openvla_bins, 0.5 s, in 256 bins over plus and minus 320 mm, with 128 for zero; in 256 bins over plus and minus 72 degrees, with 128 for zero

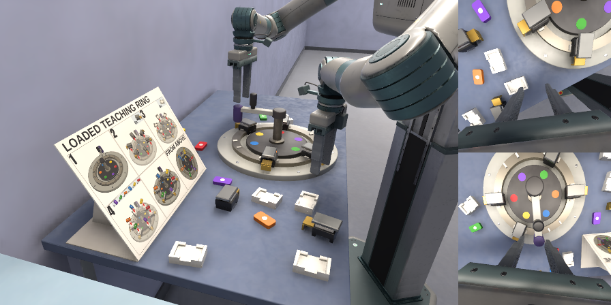R 44 -201 1170, -2 89 46, -51 39 -77, 55. L 255 34 908, -1 88 47, 63 -36 69, 58. Base. Camera 546, 1 -89 -46

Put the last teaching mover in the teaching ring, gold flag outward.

110 152 82 129 77 101 110 122 152 84 128 119 123 107 128 128 128
